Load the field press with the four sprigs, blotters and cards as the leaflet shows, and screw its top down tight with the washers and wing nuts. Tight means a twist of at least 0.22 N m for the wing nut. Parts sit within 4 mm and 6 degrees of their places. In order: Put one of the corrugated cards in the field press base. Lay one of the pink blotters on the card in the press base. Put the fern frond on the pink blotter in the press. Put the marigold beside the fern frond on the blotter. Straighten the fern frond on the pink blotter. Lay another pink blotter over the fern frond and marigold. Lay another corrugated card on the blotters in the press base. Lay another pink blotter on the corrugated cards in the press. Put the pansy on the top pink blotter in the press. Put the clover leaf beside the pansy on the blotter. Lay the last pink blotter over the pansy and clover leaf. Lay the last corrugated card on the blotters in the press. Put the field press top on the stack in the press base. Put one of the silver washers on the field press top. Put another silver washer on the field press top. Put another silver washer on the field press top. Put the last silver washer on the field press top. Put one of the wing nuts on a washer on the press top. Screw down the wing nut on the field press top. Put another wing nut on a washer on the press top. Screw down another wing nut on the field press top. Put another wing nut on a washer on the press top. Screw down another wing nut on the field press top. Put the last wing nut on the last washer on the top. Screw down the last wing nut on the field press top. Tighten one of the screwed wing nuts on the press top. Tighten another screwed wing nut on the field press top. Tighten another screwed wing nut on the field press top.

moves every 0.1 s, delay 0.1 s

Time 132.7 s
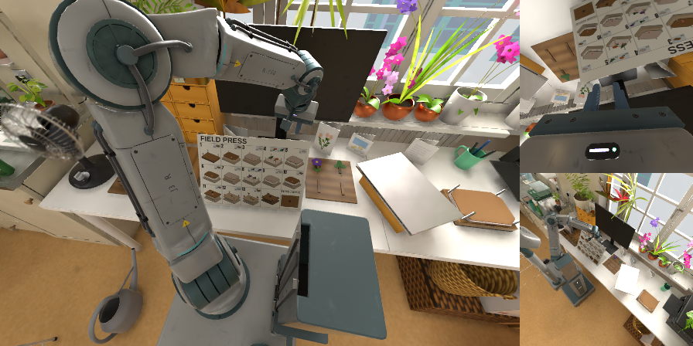C553 R522611379505596528404497527024e460525308 E420553

R430495515495479495500e475499484
R430497514495479495500e477501486
R430500514496480496500e477503490
R430502514496480496500
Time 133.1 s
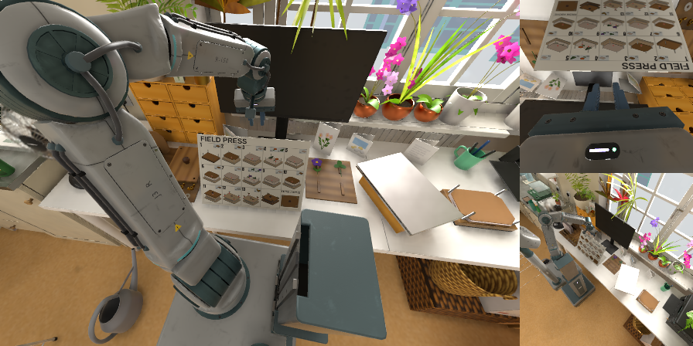C553 R493609385505597523400505497024e450525301 E420553

R430503514496480496500
R431505514495480497500
R433506513495480497500e476511505
R432508511496480497500e475512506
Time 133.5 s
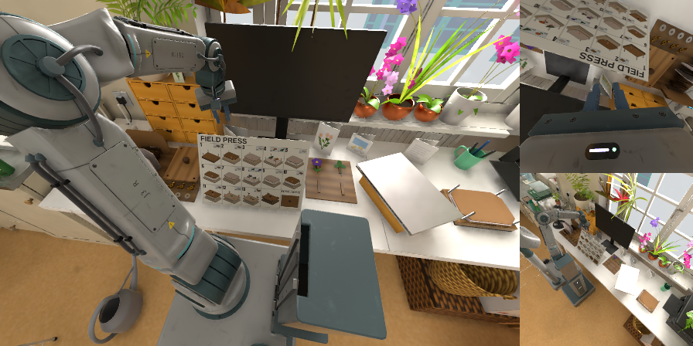C553 R465610391504598517406510469024e440528300 E420553

R430511509496479498500e475513506
R431514507496479498500e476514507
R432516506496480498500e476516508
R431517504496480498500e476518508
